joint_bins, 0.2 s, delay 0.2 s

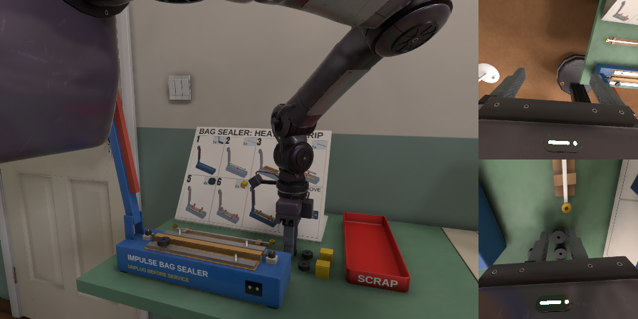R joints 88 38 -121 84 -58 2 47, 505 -242 22, 0 0 -100, 100 -1 0, 33. L joints 138 44 -130 97 -84 32 132, 494 288 347, 0 0 -100, 0 -100 0, 110. Torso joints 775. Base. Camera -130 -349 341, 92 33 -18, 34 -94 0

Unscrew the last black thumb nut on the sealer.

134 133 134 139 118 127 143 77 128 128 128 128 128 128 128 255 128 128 128 128
